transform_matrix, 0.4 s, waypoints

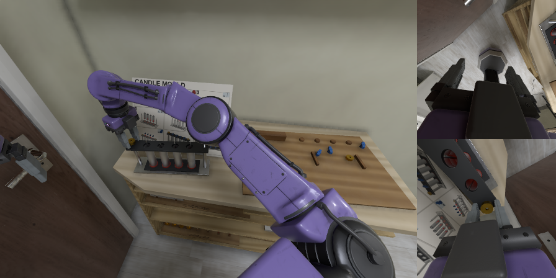R 649 -68 991, 0 0 -100, -47 88 0, 36. L 511 186 1106, 0 0 -100, 0 -100 0, 94. Base. Head -34 43. Camera 119 -46 1426, 60 -41 -69, -56 -83 0
right matrix: -0.882 -0.472 -0.003 0.649 -0.472 0.882 -0.002 -0.068 0.003 0.000 -1.000 0.991; gripper: 0.036
left matrix: 1.000 0.000 0.000 0.511 0.000 -1.000 0.000 0.186 0.000 0.000 -1.000 1.106; gripper: 0.094
base: 0.000 0.000 0.000
head: -0.595 0.757

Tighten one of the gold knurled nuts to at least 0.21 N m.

right matrix: -1.000 0.014 0.002 0.649 0.014 1.000 -0.006 -0.067 -0.002 -0.006 -1.000 0.992; gripper: 0.000
